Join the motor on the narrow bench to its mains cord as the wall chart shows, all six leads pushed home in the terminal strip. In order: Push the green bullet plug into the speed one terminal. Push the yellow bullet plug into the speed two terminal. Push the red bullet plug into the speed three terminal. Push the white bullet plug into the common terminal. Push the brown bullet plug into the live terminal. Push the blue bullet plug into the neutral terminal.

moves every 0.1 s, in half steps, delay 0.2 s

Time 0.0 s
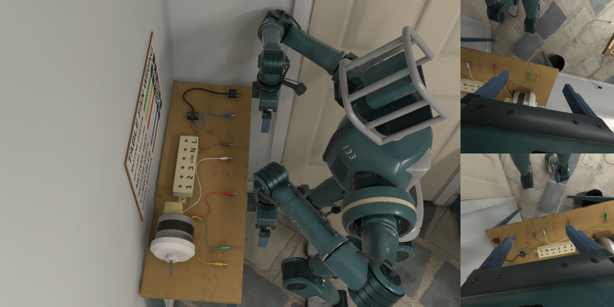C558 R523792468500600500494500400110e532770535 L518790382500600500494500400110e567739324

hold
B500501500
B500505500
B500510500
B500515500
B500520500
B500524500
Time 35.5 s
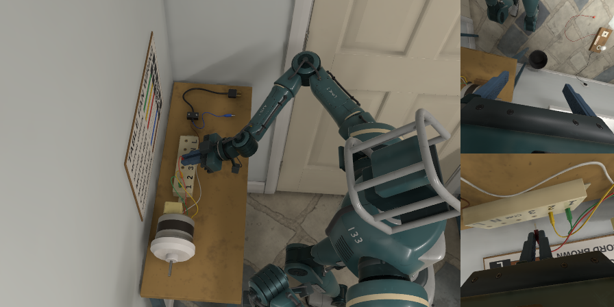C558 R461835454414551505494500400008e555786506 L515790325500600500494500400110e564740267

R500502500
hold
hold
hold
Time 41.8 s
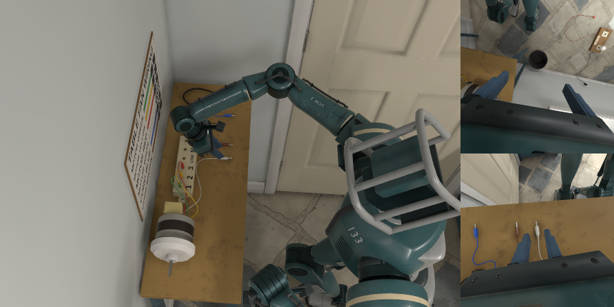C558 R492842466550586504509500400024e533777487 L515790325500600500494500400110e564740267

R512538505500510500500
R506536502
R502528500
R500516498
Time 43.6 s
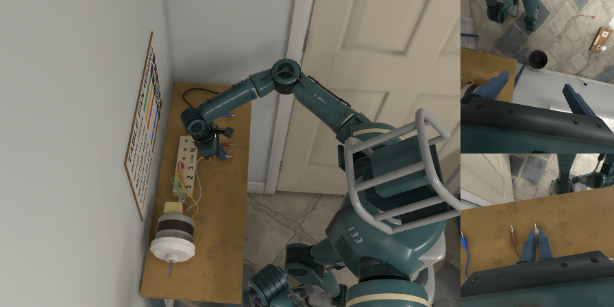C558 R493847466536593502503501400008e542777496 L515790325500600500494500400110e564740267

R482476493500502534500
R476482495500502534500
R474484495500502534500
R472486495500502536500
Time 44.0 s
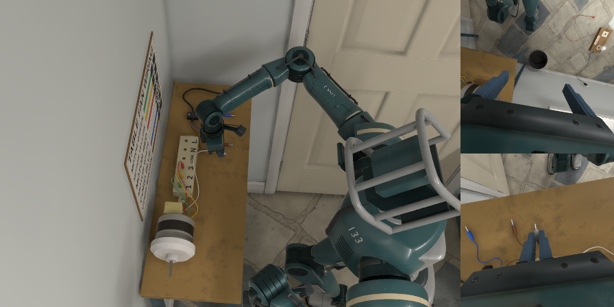C558 R490841465510599502501502400008e550774501 L515790325500600500494500400110e564740267

R472486493500500536500
R472486493500500536500
R472488495500502536500
R472490495498502536500e521500511
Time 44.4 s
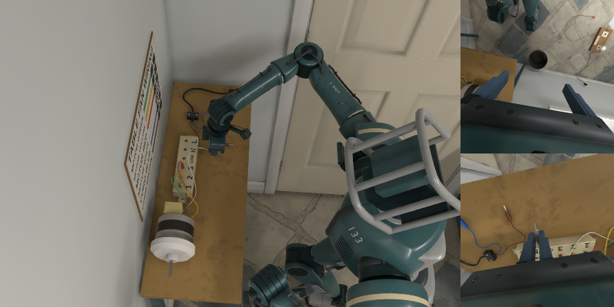C558 R484837464483599502500502400008e555774505 L515790325500600500494500400110e564740267

R474490495498502534500
R474488495500502534500
R472488495500502536500
R470488495500502536500
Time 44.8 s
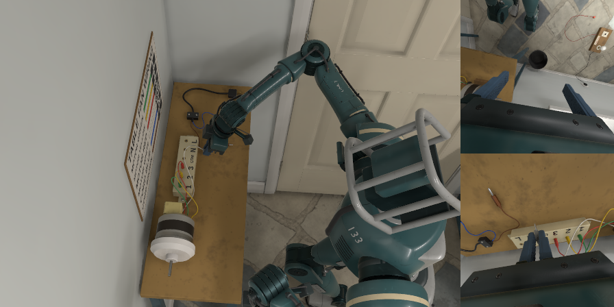C558 R477835462455589503498502400008e560775508 L515790325500600500494500400110e564740267

R468490496500502536500
R466494496500502536500
R466500498500502536500
R464502500500502534500
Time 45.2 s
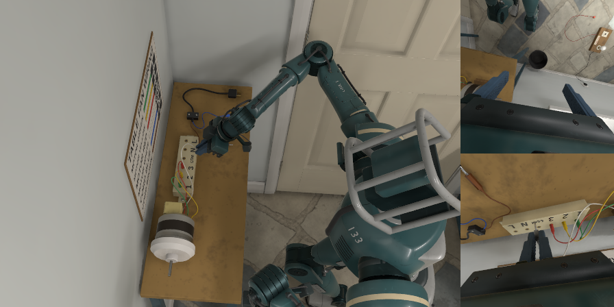C558 R471832462435576504496501400008e562779509 L515790325500600500494500400110e564740267

R466502502500500532500
R470504503501500530500
R480516501501500522500
R488524501501500512500e490512496
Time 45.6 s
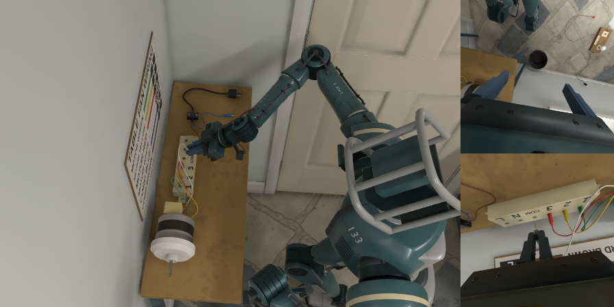C558 R463833462417555504495500400008e561784509 L515790325500600500494500400110e564740267

R494518502
hold
hold
R500500500
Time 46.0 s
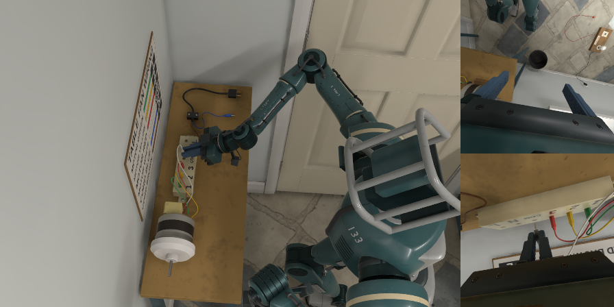C558 R461837462414550505495500400008e560786509 L515790325500600500494500400110e564740267

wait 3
R500502498
R500506498
R500510498
R500514500
R500518500
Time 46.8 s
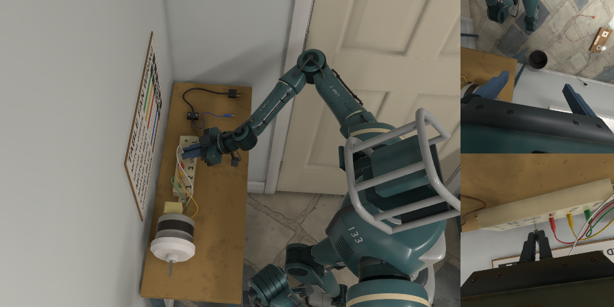C558 R461838462414550505495500400008e559786509 L515790325500600500494500400110e564740267

R502526500
R502528498
R502528498
R500528498
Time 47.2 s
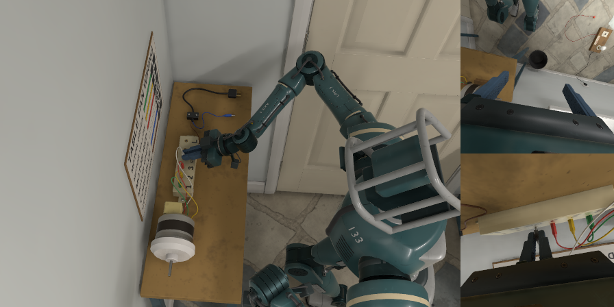C558 R461840462413549505494501400008e559788508 L515790325500600500494500400110e564739267

R500520498498500496500
R500512500
R500506500
R500502500
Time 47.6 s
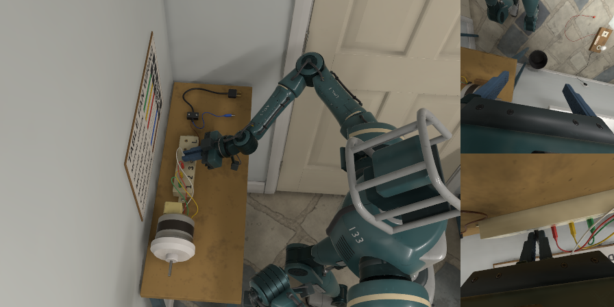C558 R461841462413548506494501400008e559789508 L515790325500600500494500400110e564740267

R500498498
hold
hold
hold
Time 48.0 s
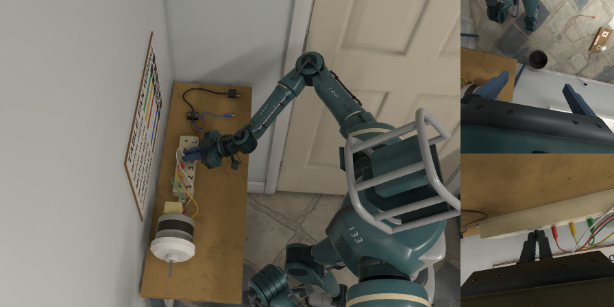C558 R461841462414550505494500400008e559788508 L515790325500600500494500400110e564740267

R500500498500500500516
hold
hold
R502502502
hold
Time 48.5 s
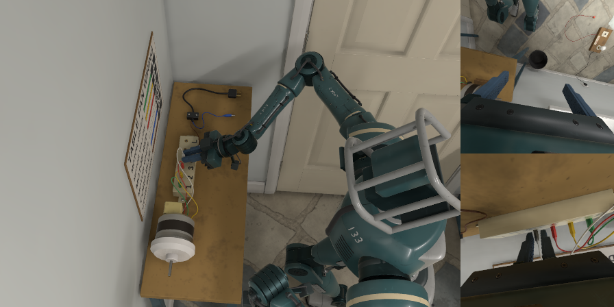C558 R461841461414550505494500400024e559788508 L515790325500600500494500400110e564740267

hold
hold
hold
R514492499498500492504
R530482497499500482500
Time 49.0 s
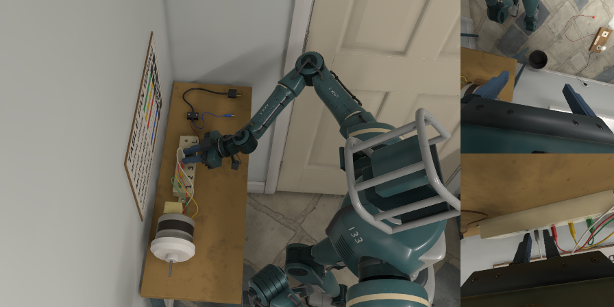C558 R461841462414550505494500400024e559788508 L515790325500600500494500400110e564740267

R538478500499500474500
R538480504500500468500e512462503
R530488509498500464500
R521494515498500462500
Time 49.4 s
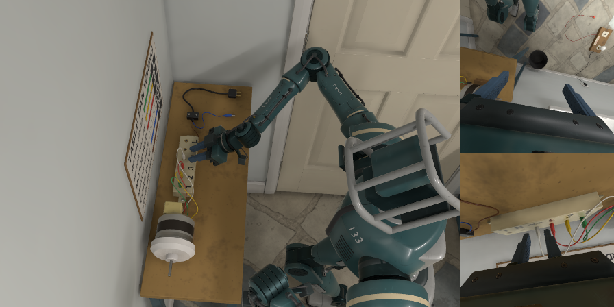C558 R469837462424565505494500400028e562782510 L515790325500600500494500400110e564740267

R519498517498500462500
R519498515498500462500
R517498515498500462500
R517496515498500462500
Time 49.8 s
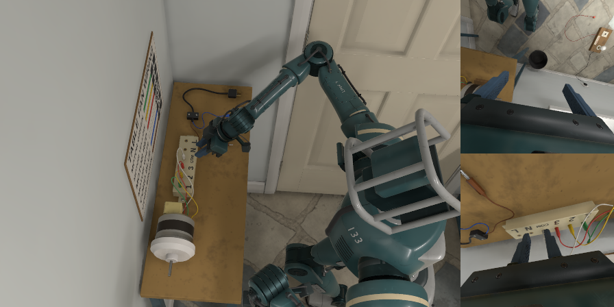C558 R474836465446584503494500400028e562777509 L515790325500600500494500400110e564740267

R519496515498500464500
R519498515498500464500
R519498517498500462500
R519498517498500462500e471484481
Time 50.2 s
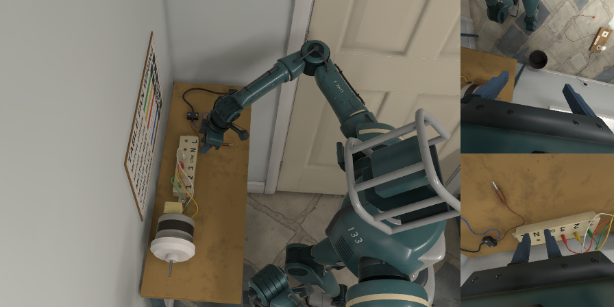C558 R478836469475597501495500400028e557774506 L515790325500600500494500400110e564740267

R519498517498500464500
R519498517498502464500
R519502517498502462500
R519506515498500462500
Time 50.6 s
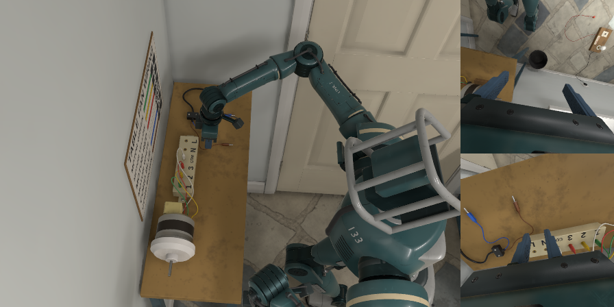C558 R482835472500600499494499400028e551772502 L515790325500600500494500400110e564740267

R521508517500500464500
R523510519500500464500
R523514519498500464500
R521516519498500466500
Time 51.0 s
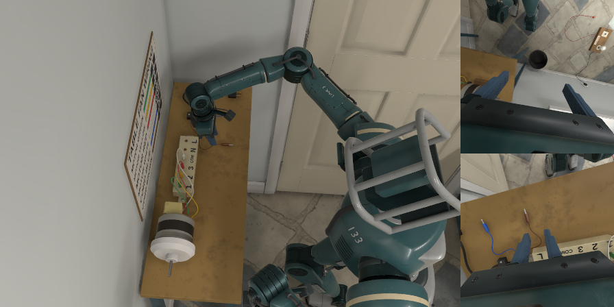C558 R487837476528596498494500400028e543774497 L515790325500600500494500400110e564740267

R517512515499500472500
R513510511499500478500
R508506506501500488500
hold
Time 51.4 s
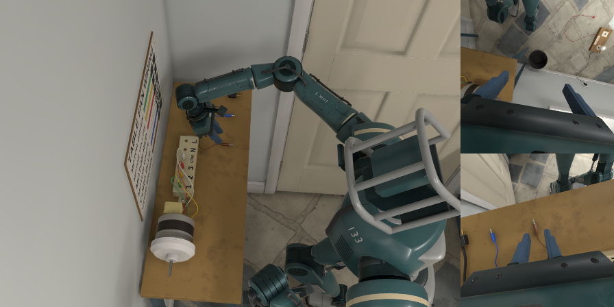C558 R491839479548588496494499400028e538777492 L515790325500600500494500400110e564740267

R500502502
R500502500500500500500
hold
hold
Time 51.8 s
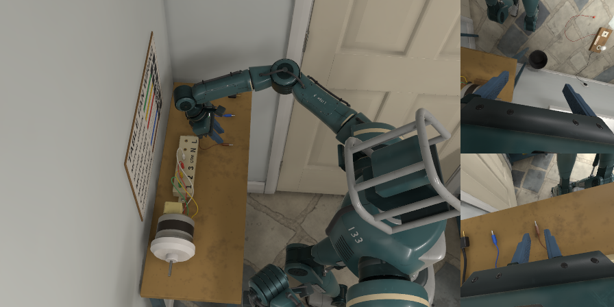C558 R491840480550587497494500400028e537778491 L515790325500600500494500400110e564740267

hold
R508514500500498500494e502496502
R514528503500494500500
R516536503500494500500
R514540503500496500500
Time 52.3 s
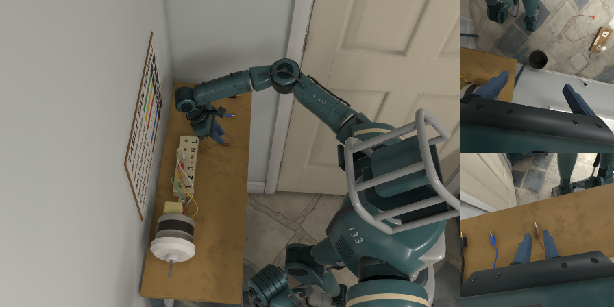C558 R493843480550587498496500400022e538778492 L515790325500600500494500400110e564740267

R508536502
R502528500
R500518498
hold
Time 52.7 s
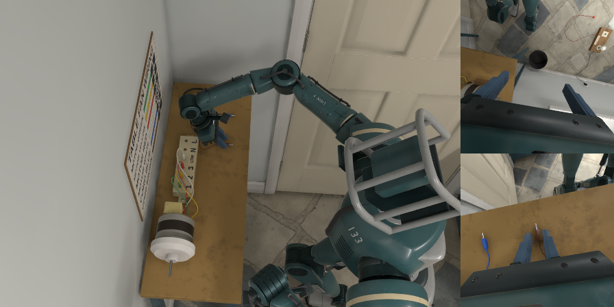C558 R495851480550586499498500400022e538781493 L515790325500600500494500400110e564740267

hold
R500504500500498500478
hold
R500504500500500500500
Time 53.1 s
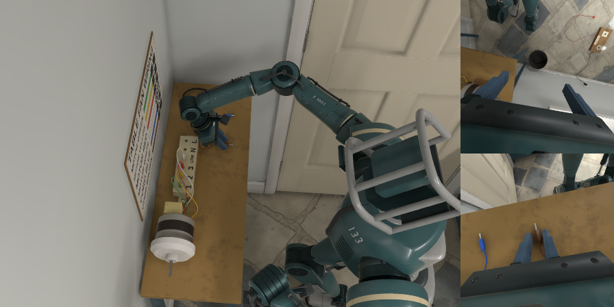C558 R495851480550586499498500400019e538781493 L515790325500600500494500400110e564740267

hold
hold
hold
R498494500500500508500
R498482500501500518500
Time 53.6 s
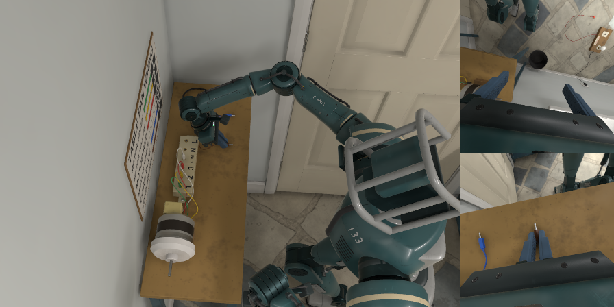C558 R495851480550586499498500400008e538781493 L515790325500600500494500400110e564740267

R496468500501502526500
R494464498500502532500
R490466498500500534500
R488468497500500534500e549480530
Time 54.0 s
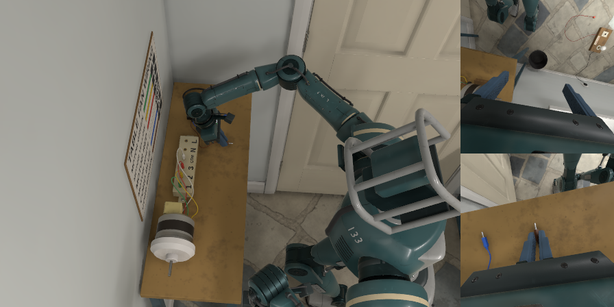C558 R494846480533594499498500400008e546777500 L515790325500600500494500400110e564740267

R484476497500502534500e545484526
R478482499502502534500
R474486499502500536500
R472486499500500536500
